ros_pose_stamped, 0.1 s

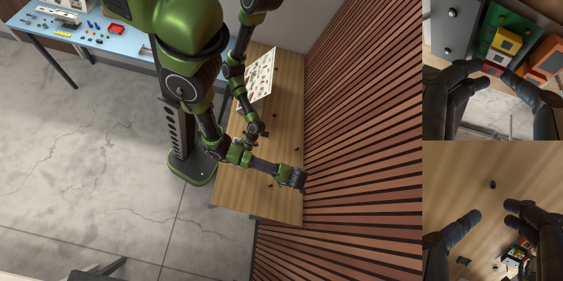R 584 -104 177, 0 0 -100, -59 -81 0, 27, tips 0 -23 145, 12 22 147, -12 22 147. L 291 -21 41, -30 -4 -95, 54 -83 -13, 15, tips 0 18 145, 12 -19 147, -12 -10 144. Base. Camera 254 -494 1069, -11 39 -91, 86 50 11
right_pose: {position: {x: 0.5837, y: -0.1044, z: 0.1766}, orientation: {x: 0.951, y: -0.308, z: -0.002, w: 0.000}}
right_gripper: {position: 0.0273}
right_thumb: {thumb_x: 0.0000, thumb_y: -0.0227, thumb_z: 0.1453}
right_index: {index_x: 0.0115, index_y: 0.0217, index_z: 0.1467}
right_middle: {middle_x: -0.0115, middle_y: 0.0217, middle_z: 0.1467}
left_pose: {position: {x: 0.2912, y: -0.0209, z: 0.0413}, orientation: {x: -0.945, y: -0.289, z: 0.152, w: 0.023}}
left_gripper: {position: 0.0150}
left_thumb: {thumb_x: 0.0000, thumb_y: 0.0177, thumb_z: 0.1454}
left_index: {index_x: 0.0115, index_y: -0.0191, index_z: 0.1467}
left_middle: {middle_x: -0.0115, middle_y: -0.0098, middle_z: 0.1440}
base: {forward: 0.0000, left: 0.0000, turn_left: 0.000}

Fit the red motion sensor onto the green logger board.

right_pose: {position: {x: 0.5836, y: -0.1044, z: 0.1767}, orientation: {x: 0.951, y: -0.308, z: -0.002, w: 0.000}}
right_gripper: {position: 0.0278}
right_thumb: {thumb_x: 0.0000, thumb_y: -0.0229, thumb_z: 0.1453}
right_index: {index_x: 0.0115, index_y: 0.0225, index_z: 0.1465}
right_middle: {middle_x: -0.0115, middle_y: 0.0221, middle_z: 0.1468}
left_pose: {position: {x: 0.2906, y: -0.0210, z: 0.0411}, orientation: {x: -0.945, y: -0.289, z: 0.152, w: 0.023}}
left_gripper: {position: 0.0169}
left_thumb: {thumb_x: 0.0000, thumb_y: 0.0192, thumb_z: 0.1449}
left_index: {index_x: 0.0115, index_y: -0.0207, index_z: 0.1467}
left_middle: {middle_x: -0.0115, middle_y: -0.0118, middle_z: 0.1440}
base: {forward: 0.0000, left: -0.0001, turn_left: 0.000}
